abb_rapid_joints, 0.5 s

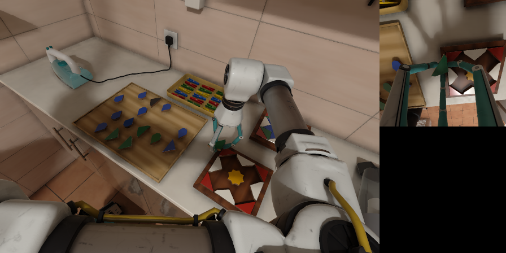R joints 78 64 -83 90 -96 86 -26, 521 -347 67, 0 0 -100, -61 -79 0, 29, tips 0 -22 199, 18 10 199, -17 10 199. Torso joints 440. Base. Camera 144 -430 598, 56 31 -76, 54 -84 5
MoveAbsJ [77.8,63.6,-82.8,90.4,-95.7,86.0,-25.5], vmax, fine, tool0;
g_MoveTo 28.6;
Set_thumb [0.0,-21.5,199.3];
Set_index [17.9,10.1,199.5];
Set_middle [-17.2,10.3,199.5];
Set_torso [440.0];
Set_base [0.0,0.0,0.0];

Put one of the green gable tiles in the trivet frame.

MoveAbsJ [76.0,67.0,-82.5,87.1,-95.8,84.0,-25.0], vmax, fine, tool0;
g_MoveTo 13.8;
Set_thumb [0.0,-16.4,198.0];
Set_index [11.6,5.5,197.5];
Set_middle [-11.0,5.9,197.3];
Set_base [0.0,-0.1,0.0];
